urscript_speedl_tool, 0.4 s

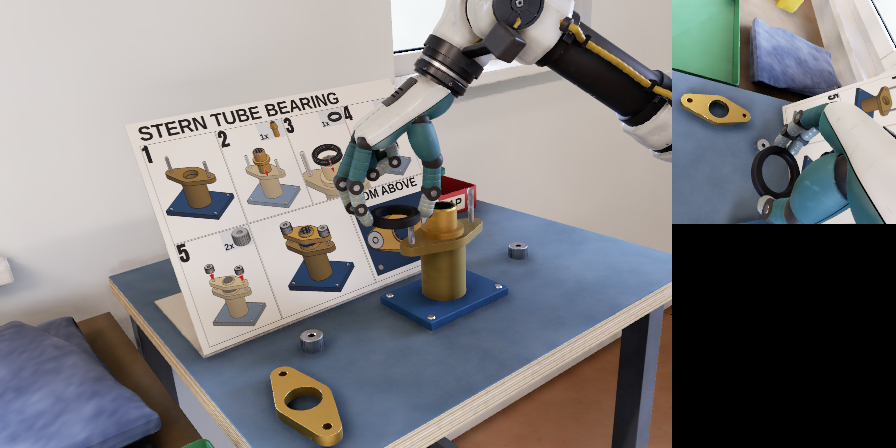R 45 211 607, -1 100 0, -99 -1 -11, 50, tips 16 14 125, 24 79 125, 6 80 125, -10 43 56, -22 42 51. Base. Camera 383, -3 34 94, 100 9 0

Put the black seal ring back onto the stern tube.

speedl(in_tool([-0.094, -0.064, -0.013, 0.02, 0.01, 0.68]), a=5)
rq_move(162)
set_thumb([0.000, 0.000, 0.000])
set_index([0.000, 0.000, 0.000])
set_middle([0.000, 0.000, 0.000])
set_ring([0.000, 0.000, 0.000])
set_little([0.000, 0.000, 0.000])
set_base([0.000, 0.000, 0.000])
